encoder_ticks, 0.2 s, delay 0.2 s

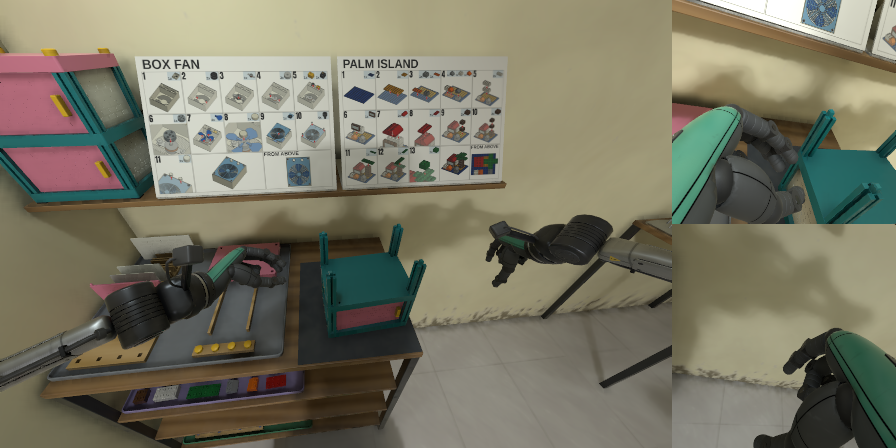R joints 88 94 -102 115 -128 49 -118, 439 -436 992, 3 6 -100, 92 -39 0, 44, tips 15 6 125, 15 87 125, 6 43 75, -10 40 66, -21 39 60. L joints 30 70 -51 134 25 -31 108, 423 74 1059, 15 -81 -57, -99 -16 -3, 21, tips 15 -29 125, 24 -65 126, 7 -65 125, -10 -40 66, -21 -39 60. Torso joints 356. Base. Head -6 36. Camera 101 -9 1426, 79 -9 -61, -11 -99 0
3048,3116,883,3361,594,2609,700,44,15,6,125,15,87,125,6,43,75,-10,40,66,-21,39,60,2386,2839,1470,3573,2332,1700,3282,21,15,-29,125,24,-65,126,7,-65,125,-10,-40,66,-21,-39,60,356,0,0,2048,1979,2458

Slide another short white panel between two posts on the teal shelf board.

3048,3116,883,3360,594,2609,700,44,15,6,125,15,87,125,6,43,75,-10,41,66,-21,39,60,2523,2938,1432,3524,2603,1644,2995,16,15,-32,124,24,-62,125,7,-62,125,-10,-40,66,-21,-40,60,355,0,0,2048,1979,2458
